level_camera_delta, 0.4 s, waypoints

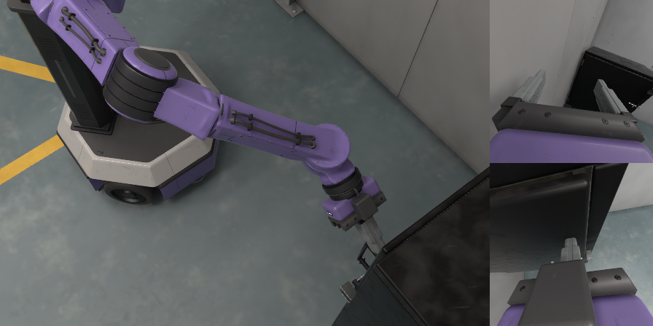R 222 1101 325, 48 61 -63, -80 0 -61, 0. L 261 893 1235, 84 7 -53, -53 -9 -84, 94. Camera 1959, -1 91 41, 100 2 0

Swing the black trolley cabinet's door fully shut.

R485507522499501499540 L502500498500500500500
